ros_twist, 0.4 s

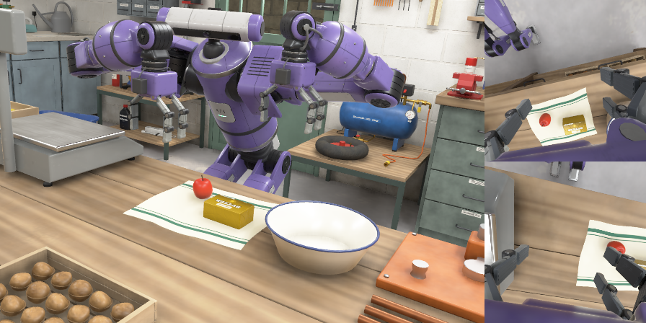R 553 109 933, 0 0 -100, 2 100 0, 128. L 374 401 980, 0 0 -100, 1 100 0, 128. Camera 1435 914 1264, -81 -49 -31, -53 84 7

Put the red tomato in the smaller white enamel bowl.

right_twist: {linear: {x: 0.008, y: -0.036, z: 0.010}, angular: {x: 0.00, y: 0.01, z: -0.52}}
right_gripper: {position: 0.086}
left_twist: {linear: {x: 0.111, y: -0.091, z: -0.028}, angular: {x: -0.01, y: 0.00, z: -0.40}}
left_gripper: {position: 0.088}
